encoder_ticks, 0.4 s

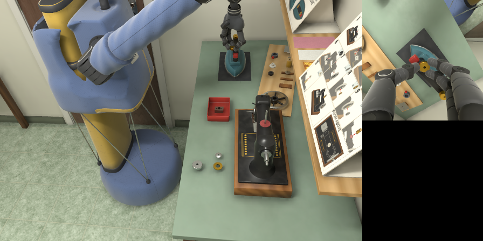R joints 128 4 -107 109 -64 31 54, 593 176 935, 0 0 -100, -78 62 0, 14, tips 0 -18 174, 15 20 177, -15 17 177. Torso joints 480. Base. Camera 702 -1211 1801, -21 68 -70, 97 21 -9
3500,2097,831,3283,1318,2401,2667,14,0,-18,174,15,20,177,-15,17,177,480,0,0,2048

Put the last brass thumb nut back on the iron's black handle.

3461,2105,878,3279,1254,2379,3162,0,0,5,163,15,-2,168,-15,1,170,480,0,0,2048
